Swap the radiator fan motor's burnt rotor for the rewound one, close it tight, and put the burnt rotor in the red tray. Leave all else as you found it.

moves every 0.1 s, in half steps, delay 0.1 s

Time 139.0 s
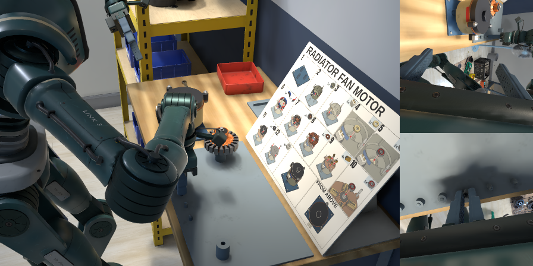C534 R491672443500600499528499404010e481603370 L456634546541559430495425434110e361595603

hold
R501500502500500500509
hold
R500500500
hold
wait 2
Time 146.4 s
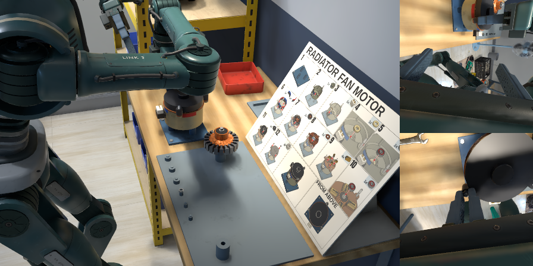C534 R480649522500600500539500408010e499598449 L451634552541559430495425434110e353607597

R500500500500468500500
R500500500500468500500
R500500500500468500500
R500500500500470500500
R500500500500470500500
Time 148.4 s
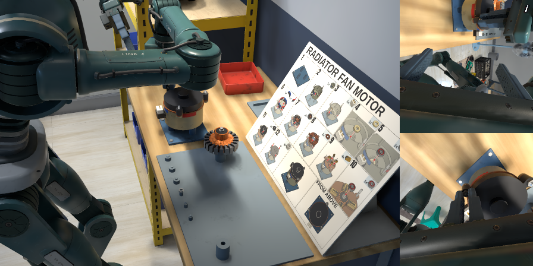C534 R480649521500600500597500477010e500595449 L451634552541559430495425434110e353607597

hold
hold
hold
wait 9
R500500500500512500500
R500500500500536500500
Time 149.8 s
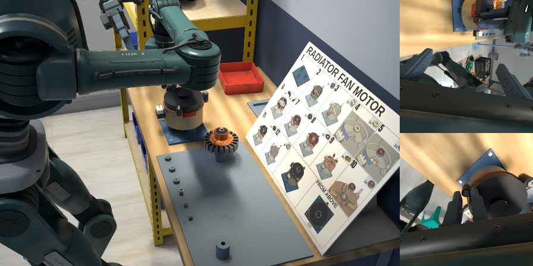C534 R480649521500600500597500476017e500595449 L451634552541559430495425434110e353607597

R501500502500556500500
R501500502500562500500
R498500501500562500500
R500500500500562500500
R500500500500562500500
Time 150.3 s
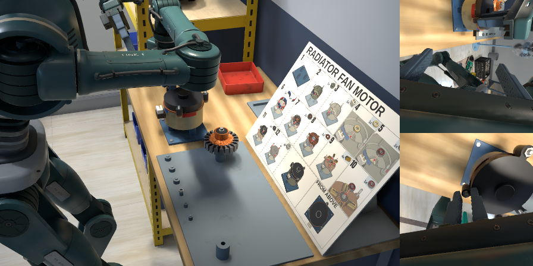C534 R480649522500600500572500431017e499596449 L451634552541559430495425434110e353607597

R501500502500562500500
R500500503500562500500
R500500500501562502500
R500500500501562502500
R500500500500562500500
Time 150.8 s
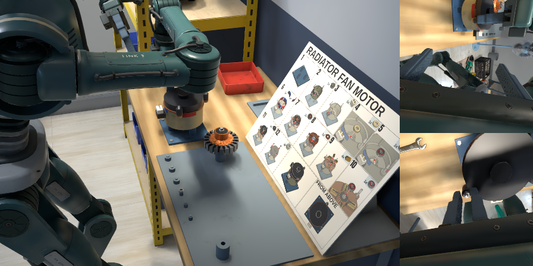C534 R480649522500600500522500403017e499597449 L451634552541559430495425434110e353607597

R500500500500562500500
R500500500500562500500
R502500499500562500500
R500500500500562500500
R499500498500562500500
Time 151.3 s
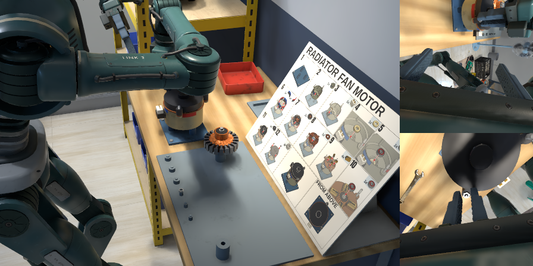C534 R480649522500600500465500406017e499598449 L451634552541559430495425434110e353607597

R499500498500560500500
R500500500500562500500
R501500502500562500500
R500500503501562502500
R498500501501562502500
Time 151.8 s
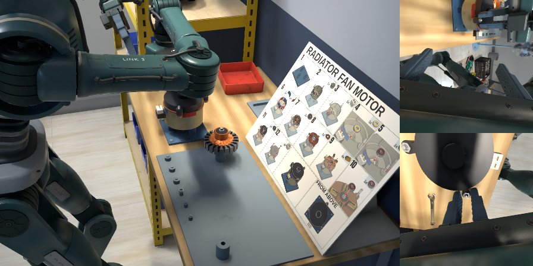C534 R480649522500600500419500441017e499599449 L451634552541559430495425434110e353607597

R500500500498562501500
R502500499498562501500
R500500500500562500500
R500500500500562500500
R500500500500560500500
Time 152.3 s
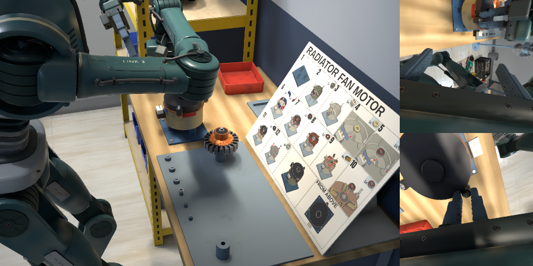C534 R480649522499600500400499495017e499601449 L451634552541559430495425434110e353607597

R500500500500550500500
R500500500500526500500
hold
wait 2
R497500500
hold
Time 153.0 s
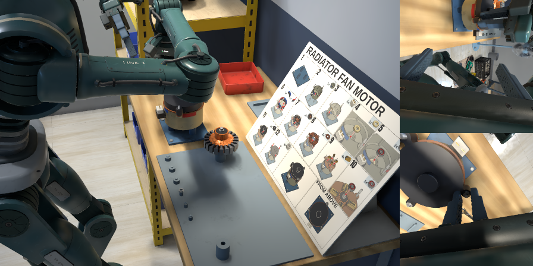C534 R480649522499600501403499524017e499602449 L451634552541559430495425434110e353607597

R500500500
hold
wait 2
R500500500500500500493
hold
R500500500500500500495
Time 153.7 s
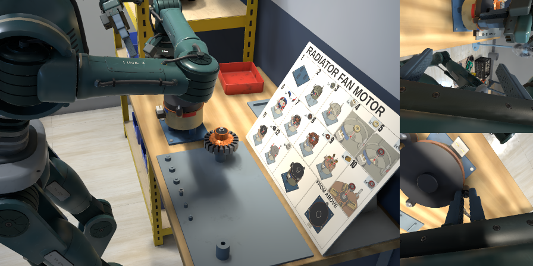C534 R480649522499600501403499523010e499602449 L451634552541559430495425434110e353607597

hold
hold
R500500500500500500496
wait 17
R500500500500486500500
R500500500500454500500
R500500500500430500500
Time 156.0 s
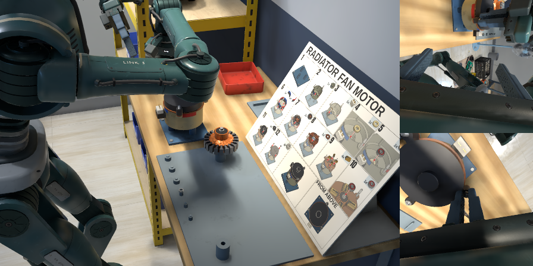C534 R480649522499600501401499515010e499602449 L451634552541559430495425434110e353607597

R500500500500422500500
R500500500500418500500
R500500500500418500500
R500500500502420499500
R500500500502420499500
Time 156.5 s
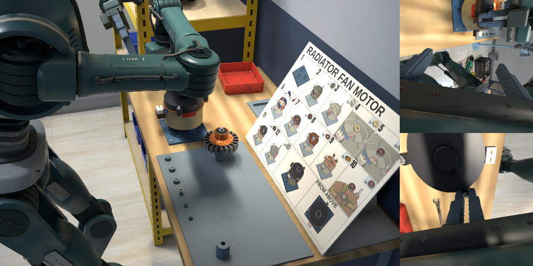C534 R480649522499600500417499445010e499599449 L451634552541559430495425434110e353607597

R500500500500420500500
R500500500500420500500
R500500500500420500500
R500500500499420498500
R500500500499420498500
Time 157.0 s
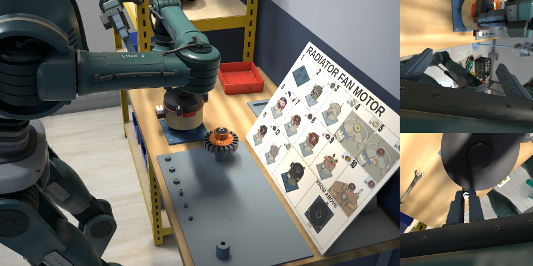C534 R480649522499600500476500403010e499597449 L451634552541559430495425434110e353607597

R500500500500418500500
R500500500500420500500
R500500500500420500500
R500500500500420500500
R500500500500420500500
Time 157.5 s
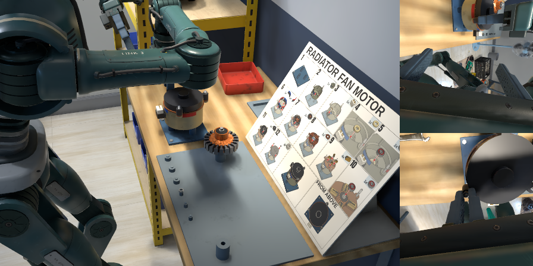C534 R480649522500600500549500413010e499595449 L451634552541559430495425434110e353607597

R500500500500420500500
R500500500500418500500
R500500500500420500500
R500500500500436500500
R500500500500466500500
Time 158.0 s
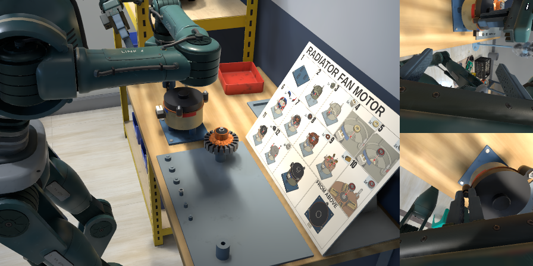C534 R480649522500600500595500468009e500594449 L451634552541559430495425434110e353607597

hold
hold
R500500500500500500500
hold
R500498500
hold
R500496500
R500500500
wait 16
R500500500500500500515
R500500500500500500508
